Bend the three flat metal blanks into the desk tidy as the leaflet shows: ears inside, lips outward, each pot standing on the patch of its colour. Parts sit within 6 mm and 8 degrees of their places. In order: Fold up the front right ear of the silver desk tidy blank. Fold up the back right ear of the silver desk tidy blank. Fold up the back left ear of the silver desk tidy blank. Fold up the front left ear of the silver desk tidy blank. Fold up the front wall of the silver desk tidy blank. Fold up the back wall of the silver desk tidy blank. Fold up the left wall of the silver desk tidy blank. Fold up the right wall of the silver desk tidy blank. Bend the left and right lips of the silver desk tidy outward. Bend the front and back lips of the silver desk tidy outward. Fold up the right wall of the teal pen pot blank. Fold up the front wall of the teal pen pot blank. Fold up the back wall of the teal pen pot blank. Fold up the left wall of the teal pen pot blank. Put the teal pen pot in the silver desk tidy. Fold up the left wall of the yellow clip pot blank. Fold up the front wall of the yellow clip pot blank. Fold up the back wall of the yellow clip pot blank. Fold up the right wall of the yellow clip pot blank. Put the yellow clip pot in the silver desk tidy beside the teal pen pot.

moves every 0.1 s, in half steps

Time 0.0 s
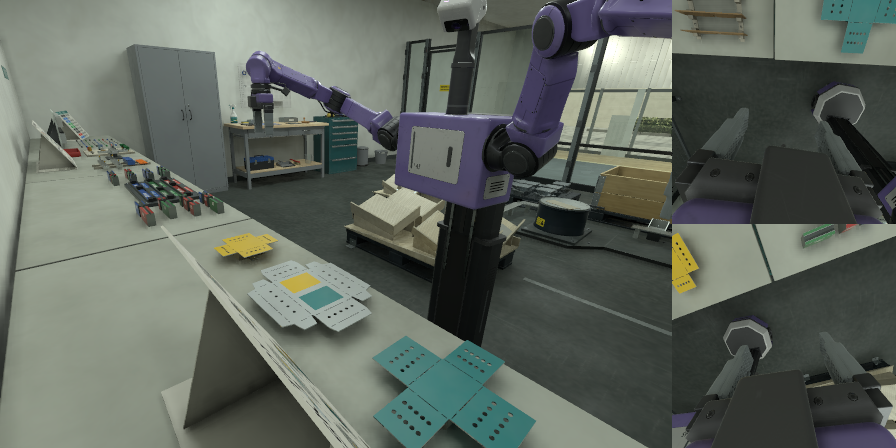C520 R437531558500600500446500584094e502502605 L620534343500600500446500584094e608468425

hold
L500502500
L493508503502500500500
L483520505506498499500e499504494
L470536508511498498500e500506488
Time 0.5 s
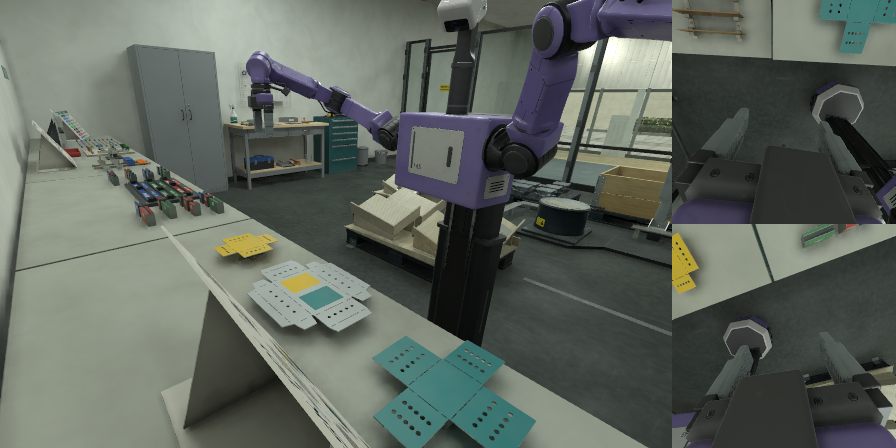C520 R437531558500600500446500584094e502502605 L618536343500600502445499584094e608468425

L455552513515496497500e501510484
L441566519517496497500e500514480
L429578529521494496500e499518475
L417586539523494496500e500520471
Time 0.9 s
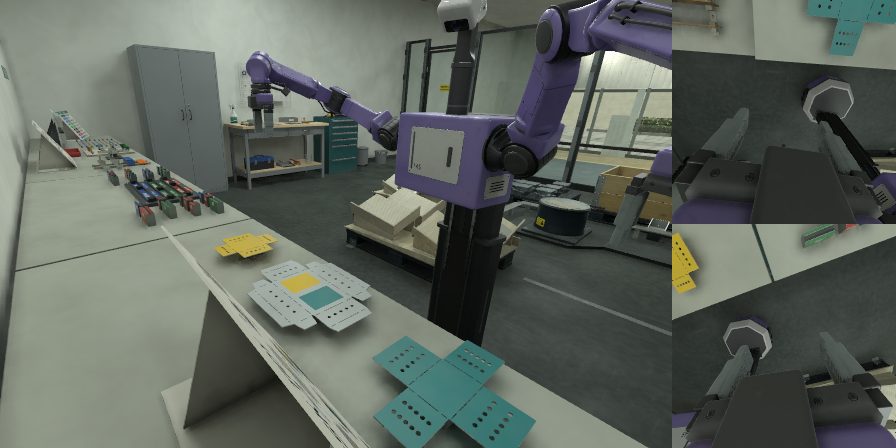C520 R437531558500600500446500584094e502502605 L609546346502599511443492582094e608471421

L405592548524494494500e500522467
L395594559524496493500e501524465
L386592571524496493500e503528464
L380586582524496493500e503530464
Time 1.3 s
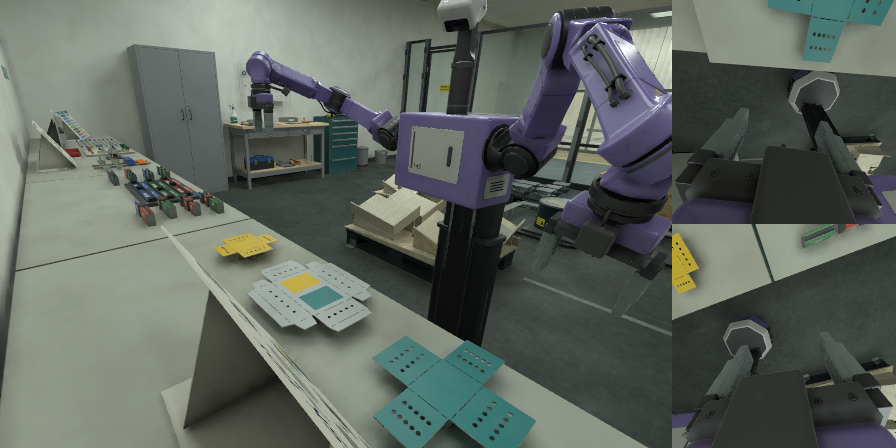C520 R437531558500600500446500584094e502502605 L589565357507596527440482578094e607475415

L373576593522496494500e505532462
L370564603518498493500e507534463
L366548608513498496500e509534463
L368532612511496498500e511536465
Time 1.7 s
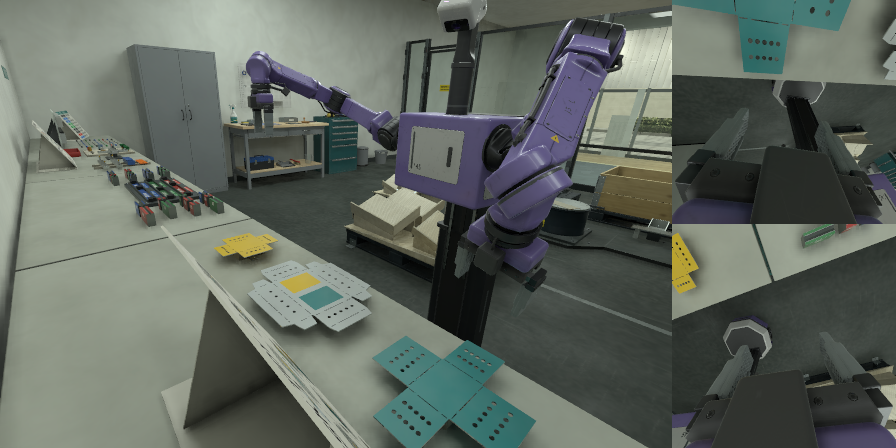C520 R437531558500600500446500584094e502502605 L566576375510592537438477575094e608481409

L373516617508496502500e511536465
L382506621506498501500e511538465
L396500624504504503500e509542465
L414498626501510504500e507546465
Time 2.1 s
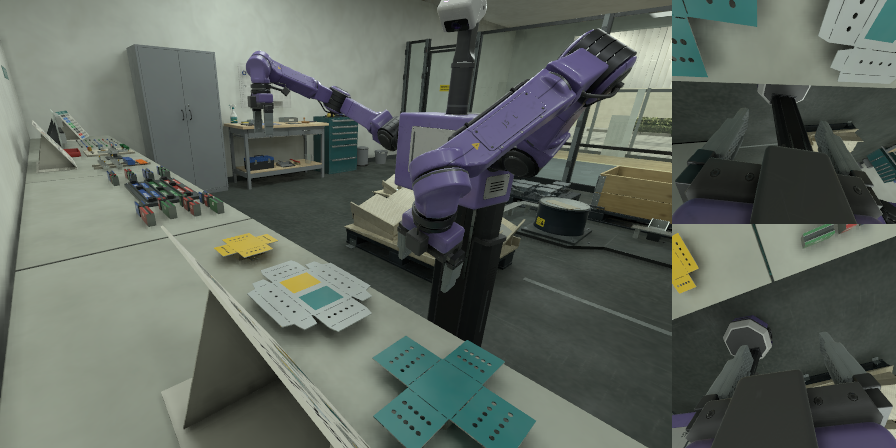C520 R437531558500600500446500584094e502502605 L546577396511591540438475574094e609487403

L433498623499514506500e507548467
L448498618496518507500e505552466
L460496610494518509500e504552468
L466490597493518513500e506552471
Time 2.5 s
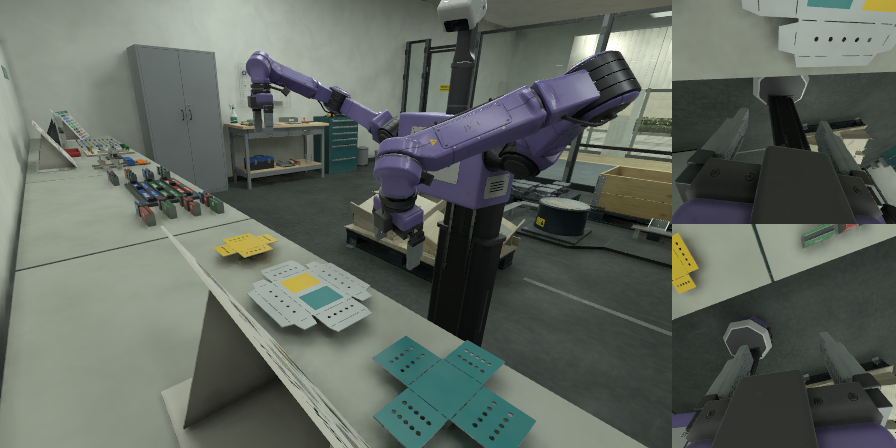C520 R437531558500600500446500584094e502502605 L538577414511592537445475580094e609495398

L471484584491516516500e507548475
L474478568490514518500e509546477
L477474557490508520500e510542482
L477470544489504522500e511538484
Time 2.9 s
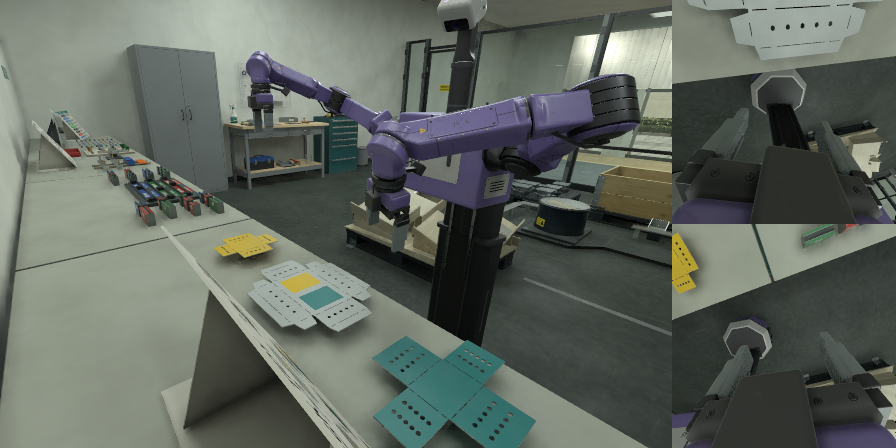C520 R437531558500600500446500584094e502502605 L532573428503596529456475586094e610503394

L479470535492502521500e513532486
L481470525492500519500e510524490
L484474517495500517500e510520492
L487478512495500513500e507516493
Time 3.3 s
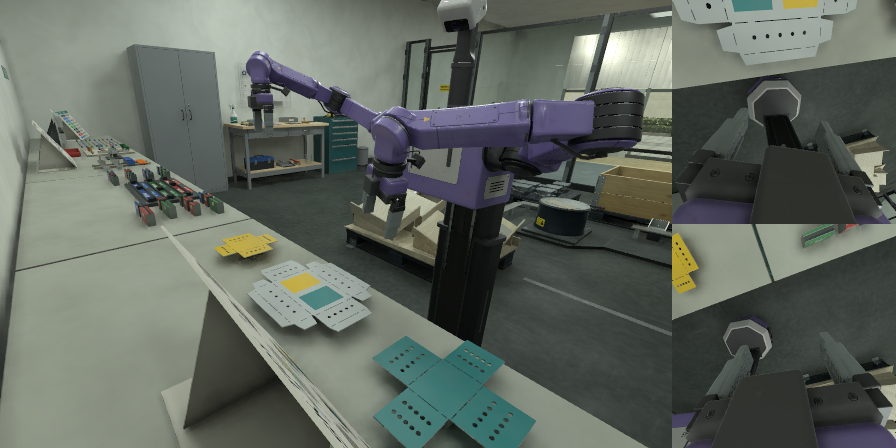C520 R437531558500600500446500584094e502502605 L529568432494597525459475587094e612508392

L492486509496500509500e505512495
L495492503
hold
hold
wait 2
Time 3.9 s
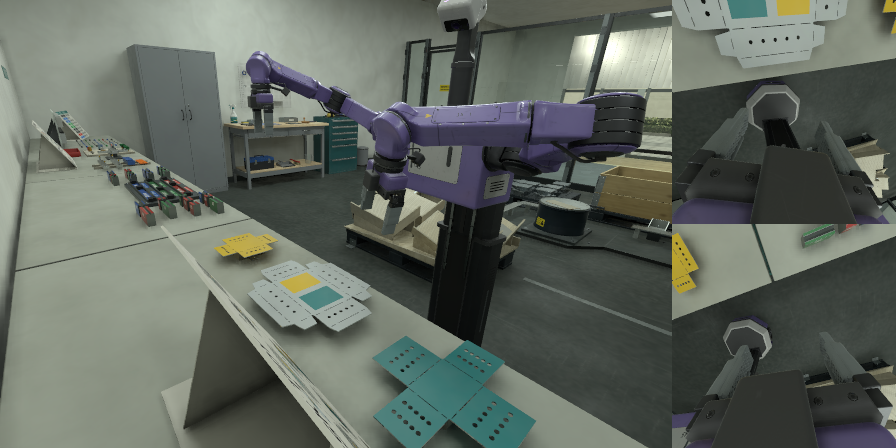C520 R437531558500600500446500584094e502502605 L528567433490597523460474588094e613509392

R500500500502498502500
R495500495503492505500
R488500489506482511500
R479498482511472516500
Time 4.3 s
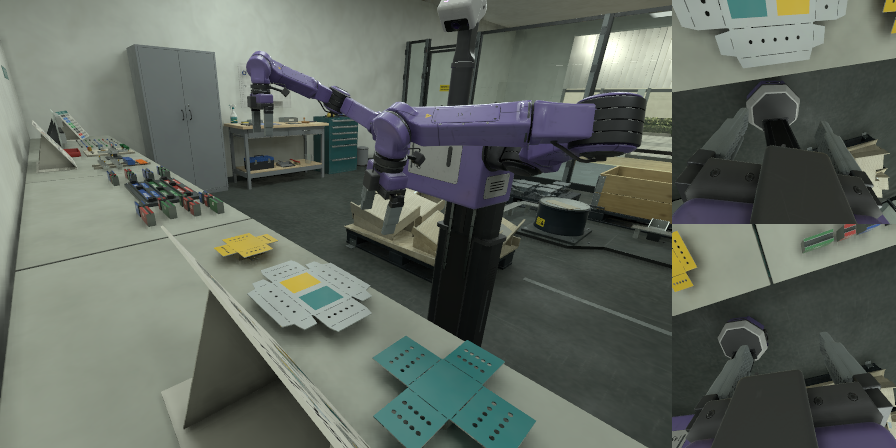C520 R436531557496600502440496580094e502502605 L528567433490597523460475588094e613509392

R471496474515460525500
R462494464520448533500
R456494453525438538500
R450494443532432543500e489498482
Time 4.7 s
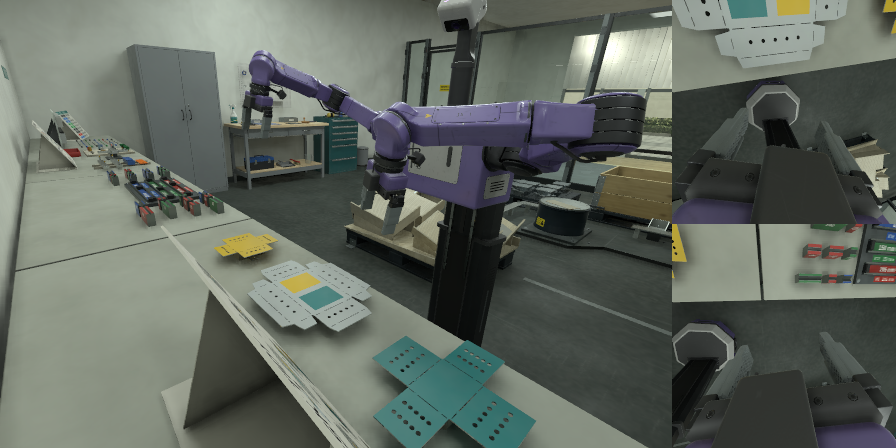C520 R430531552479597509424478561094e501500602 L528567433490597523460475588094e613509392

R447496430535428548500
R444502422539426551500
R446512414539426553500
R451528409539428553500
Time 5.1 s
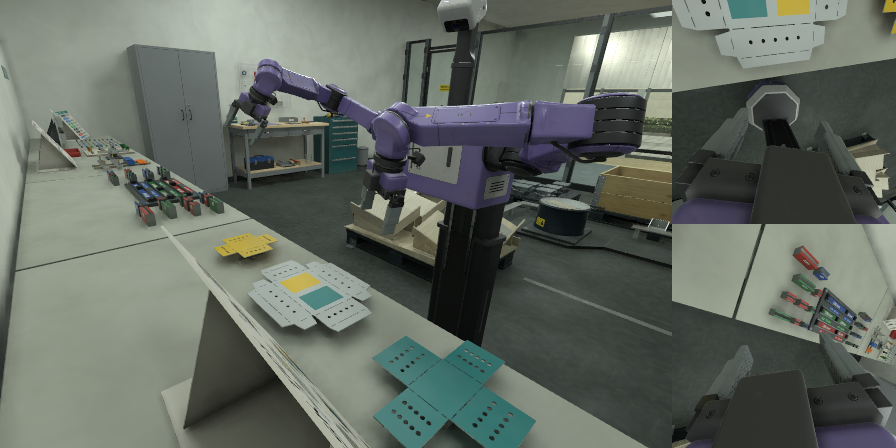C520 R420531537443581513419442510094e498500599 L528567433490597523460474588094e613509392

R460548402535428552500e489512492
R477566391529426549500e491512494
R502580376524418544500e491512494
R532582360519410538500e490516498
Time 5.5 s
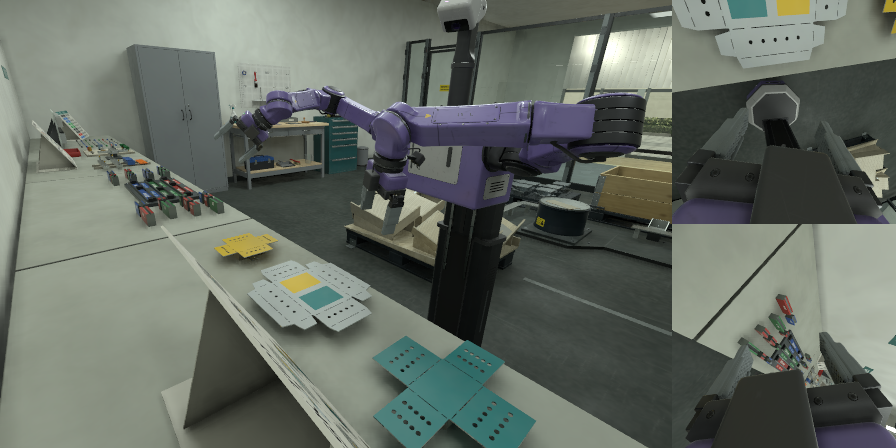C520 R416543518420560495445424466094e496502597 L528567433490597523460475588094e613509392

R559570345517400538500e490518498
R584542335516390542500e492518498
R603506329517382550500e494518501
R623472333517376560500e497516505
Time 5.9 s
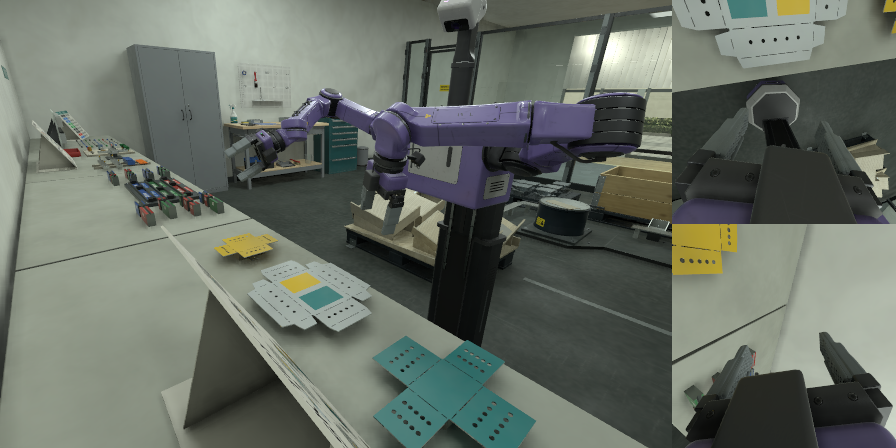C520 R430549490426542448499422437094e495504596 L528567433490597523460475588094e613509392

R645452343517374569500
R670452364518374575500
R693464391519374579500
R707484423519376581500
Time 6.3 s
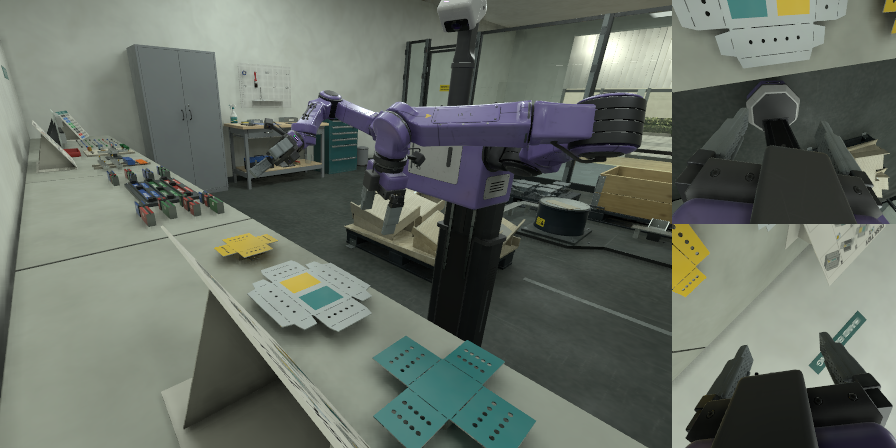C520 R455542468459527413565441452094e494506596 L528567433490597523460474588094e613509392

R711502456520378584500
R704520488520380585500e497510504
R686534517519384589500e497512504
R659544542517388591500e497516505
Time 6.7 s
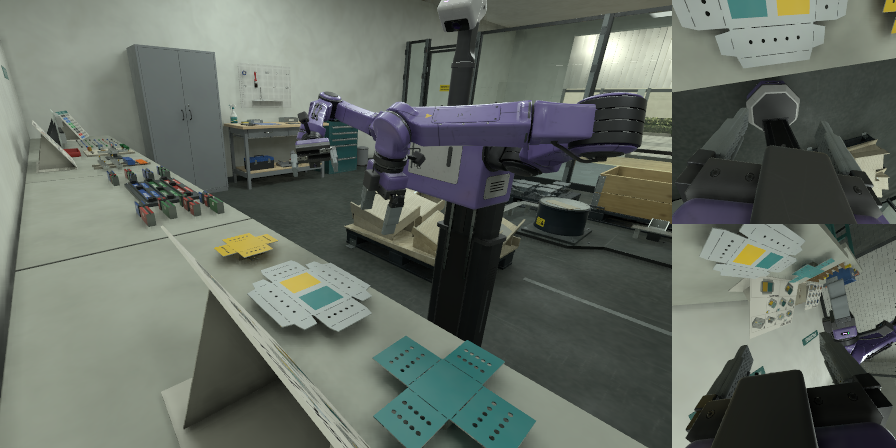C520 R494545464518533407598495517094e494507596 L528567433490597523460474588094e613509392

R627550560514394593500e499512506
R594552572514398593500e499506504
R562556578515406591500e498508500
R531558580515412589500e498504498
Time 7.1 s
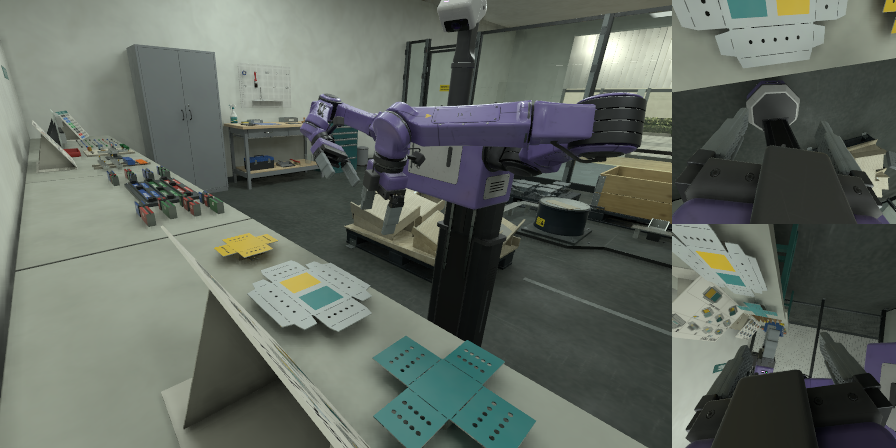C520 R510554476542558430561538569094e494509597 L528567433490597523460474588094e613509392

R507556579516418583500e498504500
R487552577517426577500e498504498
R471544574519434569500e500502500
R460536568520442563500
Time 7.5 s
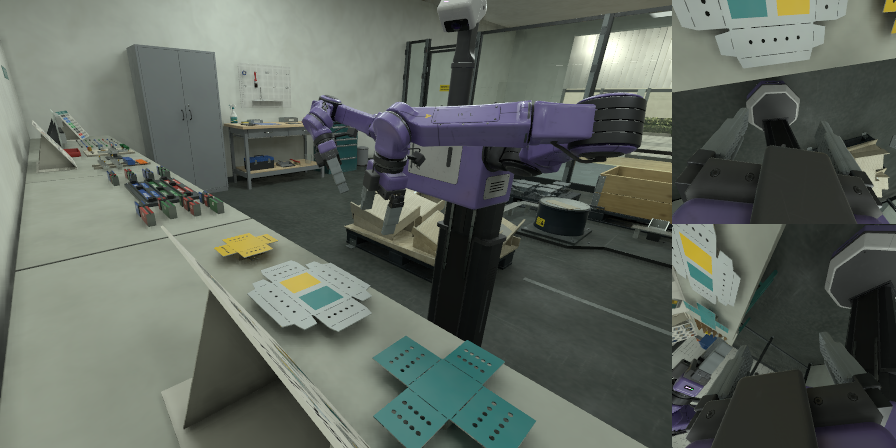C520 R508563490535582455505546588094e494510598 L528567433490597523460474588094e613509392

R454528558519450557500e500498500
R453518550519456551500e498500498
R455512542516464542500e498504500
R460508535514472533500e500500500
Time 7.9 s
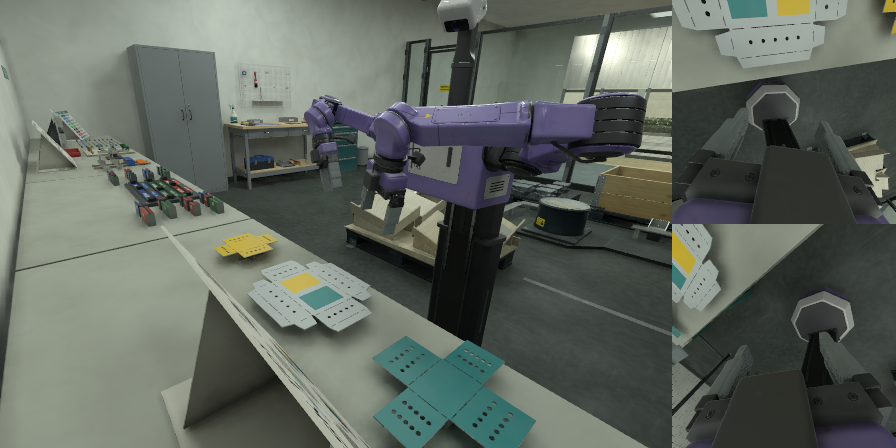C520 R500566498519594471470534589094e494510598 L528567433490597523460474588094e613509392

R468506526511480527500
R478502516509486518500
R488500510
R493500503503498505500
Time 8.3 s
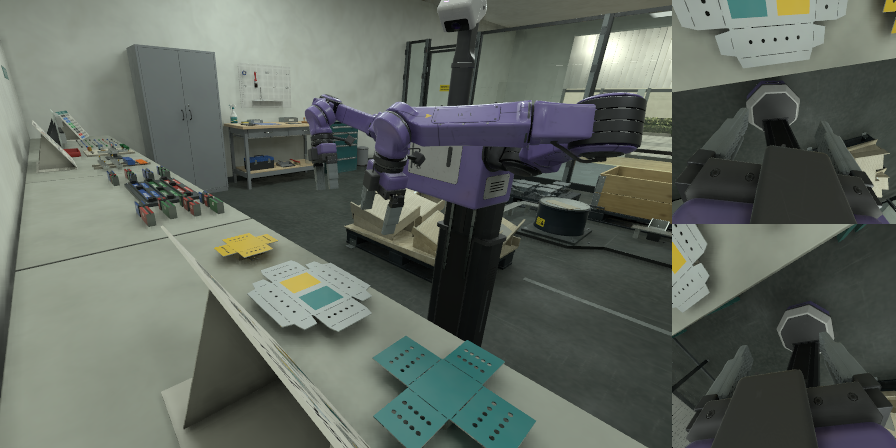C520 R497567501512596476460526588094e494509598 L528567433490597523460474588094e613509392

R498500502
hold
hold
B503500502
B512500510
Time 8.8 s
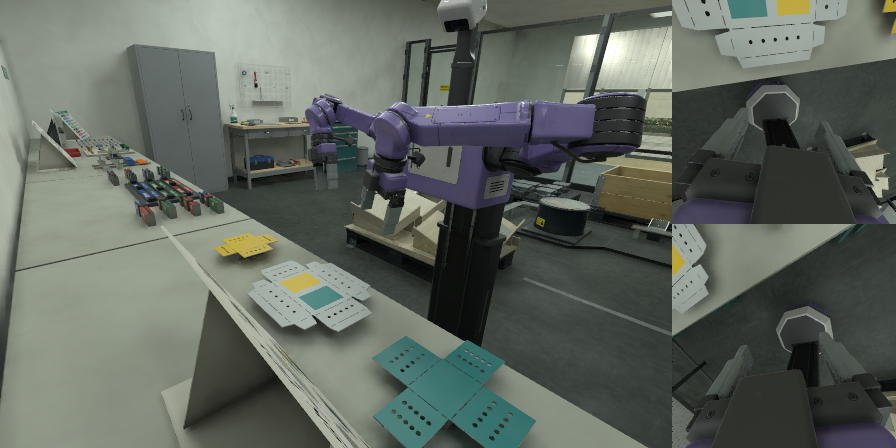C520 R496566501511597477460526588094e494509598 L528566433490597523460475588094e612509392

B527501523
R495502493 L497502495502498500500 B542501536
R492504488500498498500 B554502544
B561503549
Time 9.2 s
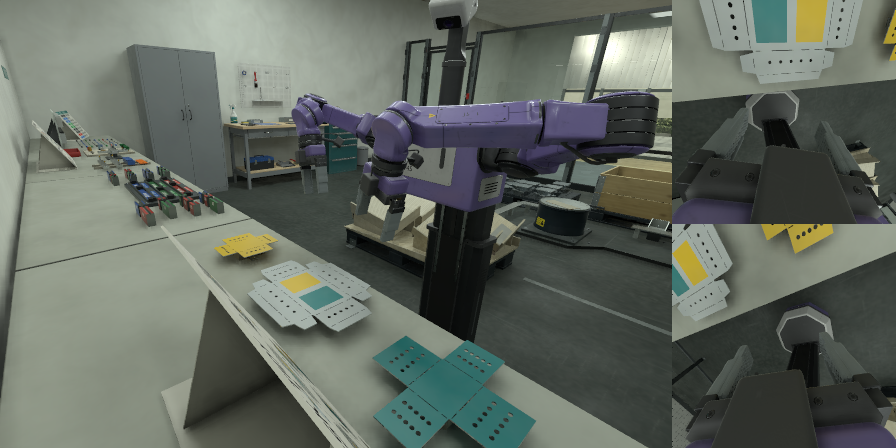C520 R489566488512597477454526585094e476509579 L525566422487597522453474585094e612509384

L499502496500500500500 B564503554
B562503551
B556502545
B546502537
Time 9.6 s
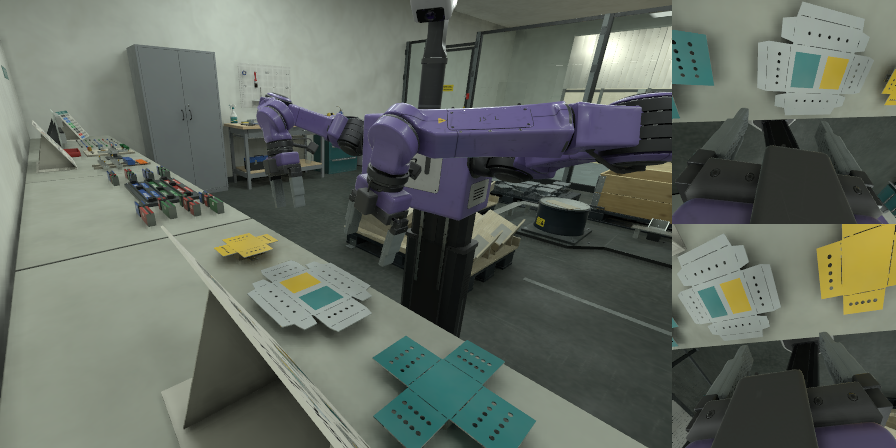C520 R473567452516597480440526576094e449509546 L520567393484597521440474576094e612509372

B532501526
B516500513
R504496509 L504496509
hold
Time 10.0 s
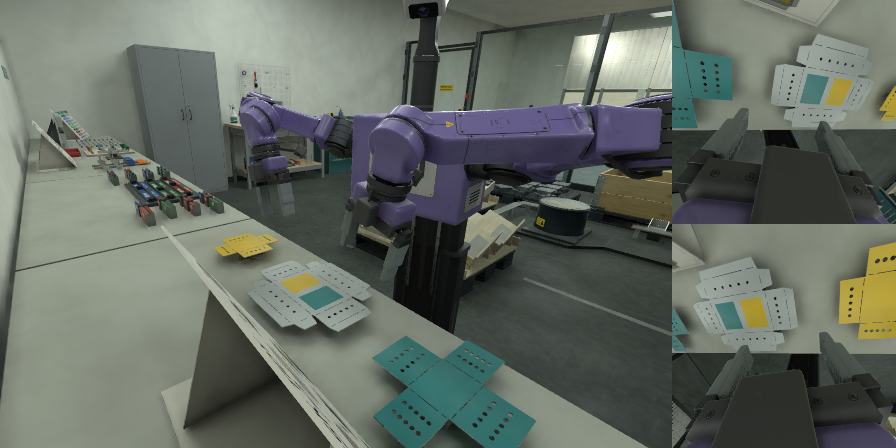C520 R469567440518597481437526573094e441509533 L519567383483597520437474573094e612509368

R502498509
hold
hold
hold
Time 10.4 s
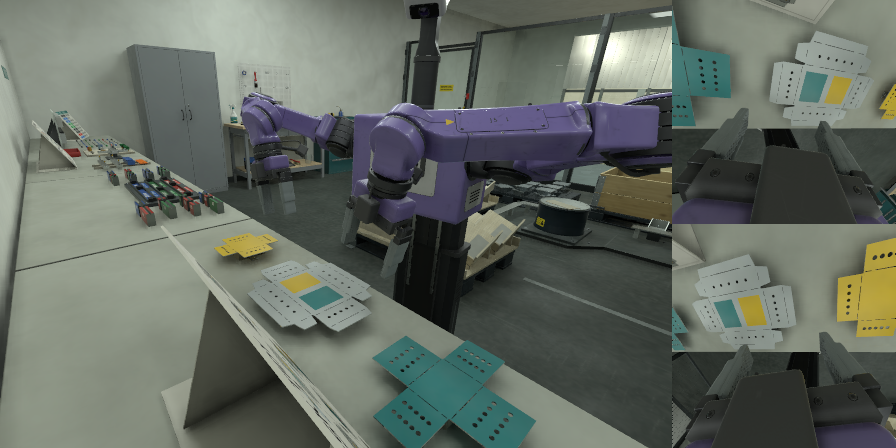C520 R470567442517597480437526573094e442509534 L519567385483597520437474573094e612509368

hold
R502498502
hold
hold
